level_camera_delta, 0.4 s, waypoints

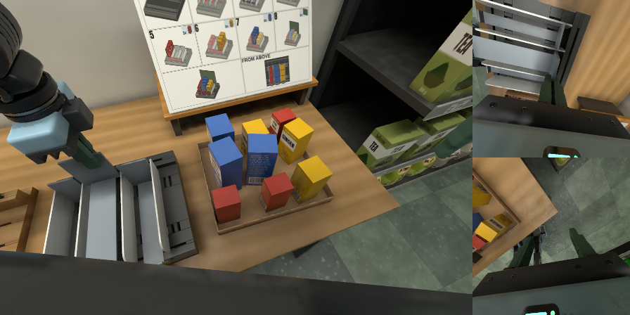R 364 247 188, 0 100 0, 100 0 -9, 70. L -258 295 205, 0 100 -1, -34 0 94, 3. Base. Camera 1279, 0 81 58, 100 0 0

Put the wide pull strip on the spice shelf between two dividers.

R500500500 L501510500500500500497 B500500500
